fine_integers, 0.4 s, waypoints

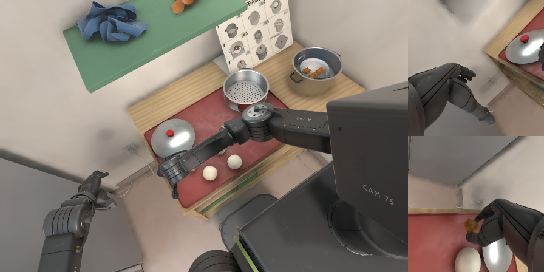R 426 219 63, 4 -26 -97, 70 70 -16, 13, tips 13 22 104, 12 58 105, 6 37 58, -8 34 51, -18 34 46. L 449 406 208, 9 -1 -100, -99 14 -9, 81, tips 13 10 103, 18 -89 104, 3 -90 105, -11 -90 102, -24 -88 86. Base. Camera 133 146 793, 44 -15 -89, -53 -84 -13
42629,21853,6341,11207,27671,-3391,1329,1261,2181,10426,1230,5848,10479,567,3692,5790,-839,3440,5121,-1801,3403,4643,44861,40608,20772,-20233,23260,-1066,8060,1266,1034,10330,1774,-8904,10425,332,-8953,10525,-1055,-9012,10209,-2367,-8787,8574,0,0,0

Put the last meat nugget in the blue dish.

42806,20739,8045,11328,27638,-3454,0,1275,2646,10341,1312,5512,10452,562,3693,5781,-846,3403,5129,-1777,3355,4663,44870,40605,20769,-20227,23250,-1073,8060,1265,1034,10330,1775,-8903,10425,332,-8953,10525,-1055,-9012,10209,-2367,-8787,8574,2,-9,0
